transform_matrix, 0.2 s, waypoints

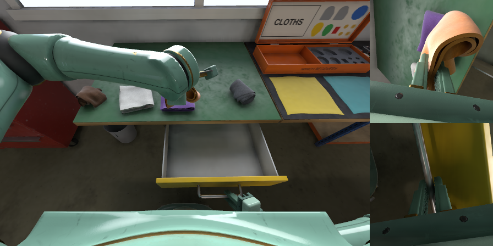R 212 -163 704, 60 35 -72, 77 1 64, 12. L 507 21 972, 66 0 -75, -75 -1 -66, 12. Base. Head 0 57. Camera 170 0 1279, 54 0 -84, 0 -100 0
right matrix: -0.237 0.765 0.598 0.212 0.935 0.014 0.353 -0.163 0.262 0.643 -0.719 0.704; gripper: 0.012
left matrix: 0.008 -0.747 0.664 0.507 -1.000 -0.009 0.002 0.021 0.004 -0.664 -0.748 0.972; gripper: 0.012
base: 0.000 0.000 0.000
head: 0.001 0.999

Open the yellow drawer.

right matrix: -0.235 0.771 0.592 0.204 0.931 0.003 0.366 -0.161 0.280 0.637 -0.718 0.705; gripper: 0.000
left matrix: 0.009 -0.744 0.668 0.507 -1.000 -0.010 0.002 0.021 0.005 -0.668 -0.744 0.972; gripper: 0.006
head: 0.004 0.997
